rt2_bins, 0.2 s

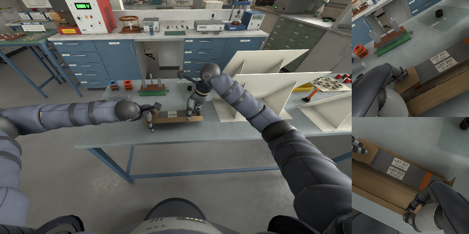R 503 -58 86, -60 23 -77, 80 6 -60, 0, tips 15 42 124, 17 53 125, 7 45 63, -10 43 56, -22 41 51. L 517 121 43, 2 -20 -98, -100 -8 -1, 96, tips 15 13 123, 21 -106 124, 4 -106 125, -12 -107 122, -28 -104 102. Base. Head 0 49. Camera 128 0 516, 66 0 -75, 0 -100 0

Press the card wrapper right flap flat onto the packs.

0 128 128 128 128 128 128 255 128 126 129 128 129 129 128 128 128 128 128 128 128 128 128 128 128 128 128 128 128 0 128 128 128 128 128 128 128 128 128 128 128 128 128 128 128 128 128 128 128 128
